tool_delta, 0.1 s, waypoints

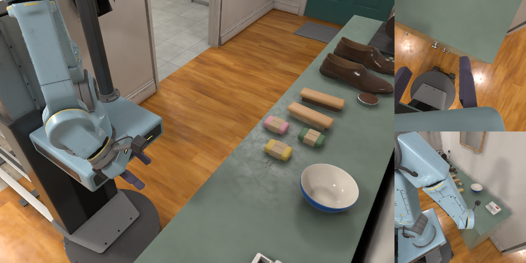R -127 548 416, 62 77 -14, -4 -15 -99, 72. Base. Camera 1555, 0 69 73, 100 0 0

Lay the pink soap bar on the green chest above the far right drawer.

R536482530500501501500 B501500500
